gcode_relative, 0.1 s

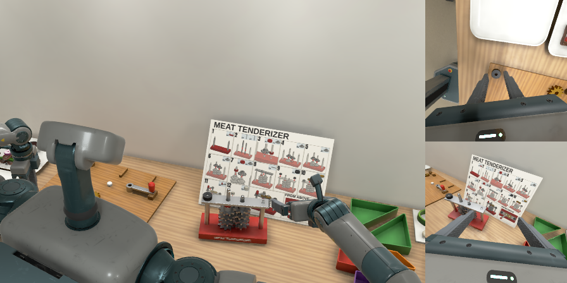R 608 -272 228, 65 53 -55, 63 -78 0, 128. L 375 579 47, 0 0 -100, 86 50 0, 44. Base. Camera -460 -565 1169, 73 39 -57, 49 -87 2

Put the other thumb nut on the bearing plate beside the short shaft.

T2 G91 G1 X0.0 Y0.0 Z-2.0
